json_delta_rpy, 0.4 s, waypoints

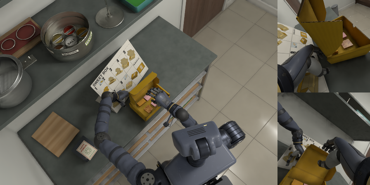R 508 -27 1068, 75 30 -59, 57 16 81, 44, tips 15 17 124, 21 76 125, 4 76 125, -13 77 121, -27 79 109. L 634 88 884, -20 -5 -98, -43 90 4, 45, tips 15 -17 125, 24 -77 125, 6 -77 125, -10 -40 66, -21 -39 60. Base. Camera -70 241 2392, 43 -15 -89, -48 -87 -9

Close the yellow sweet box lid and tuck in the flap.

{"right": {"position": {"x": 39.9, "y": 15.2, "z": 40.3}, "rotation": {"roll": -8.0, "pitch": 25.2, "yaw": -2.0}, "grip": 0.46, "thumb": {"thumb_x": 0.6, "thumb_y": 0.1, "thumb_z": -0.8}, "ring": {"ring_x": 0.0, "ring_y": 0.6, "ring_z": 0.0}, "little": {"little_x": -0.1, "little_y": 0.7, "little_z": 0.0}}, "left": {"position": {"x": 0.3, "y": -0.3, "z": -0.4}, "thumb": {"thumb_x": 0.1, "thumb_y": 0.1, "thumb_z": 0.0}, "index": {"index_x": 0.1, "index_y": 0.4, "index_z": 0.0}, "middle": {"middle_x": 0.0, "middle_y": 0.2, "middle_z": 0.2}, "ring": {"ring_x": 0.0, "ring_y": 0.0, "ring_z": 0.1}, "little": {"little_x": 0.2, "little_y": 0.0, "little_z": 0.1}}, "base": {"forward": -0.1, "left": 0.0, "turn_left": 0.0}}
